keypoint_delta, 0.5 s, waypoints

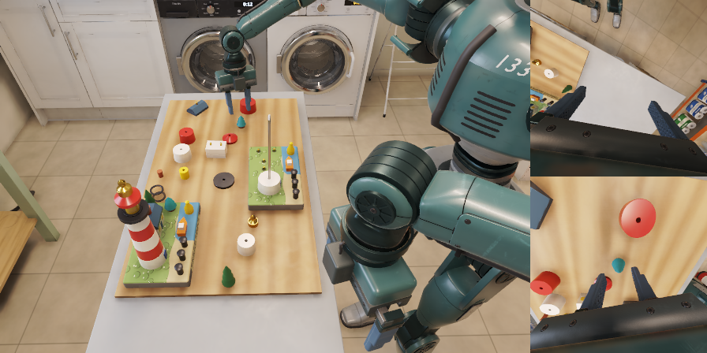R -85 667 936, 5 99 -14, 94 0 34, 44. L 108 446 218, 0 100 0, 27 0 -96, 110. Base. Camera 1595, -1 72 69, 100 1 0

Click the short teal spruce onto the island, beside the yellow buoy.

R503550494500499501500499501 L500500500 B500500500
